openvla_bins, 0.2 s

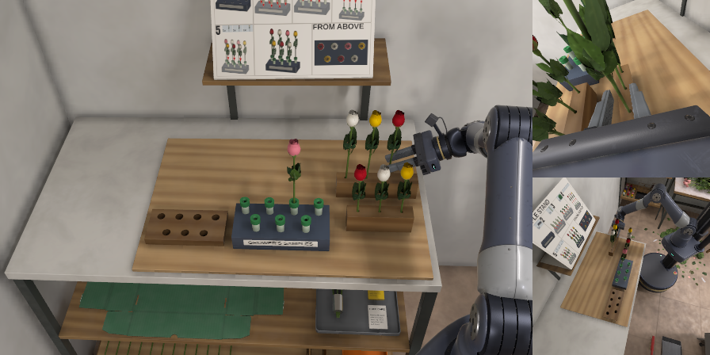R 331 -39 1519, -88 28 38, 6 -72 69, 28. Base. Camera 2014, -5 -69 -72

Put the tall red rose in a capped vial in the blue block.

127 128 128 128 128 128 65 128 128 128
